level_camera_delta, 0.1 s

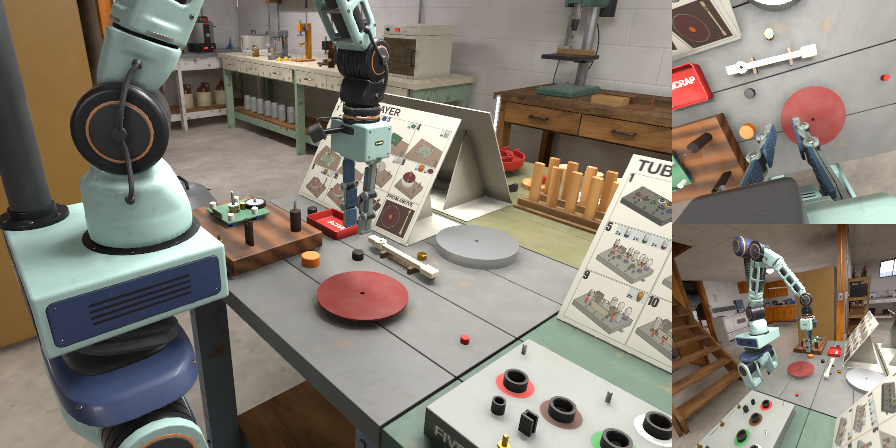R 40 356 835, -2 100 0, 61 1 -79, 30. Base. Camera 487, 0 40 92, 100 0 0

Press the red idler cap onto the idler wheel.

R533510461500500499500 B500500500
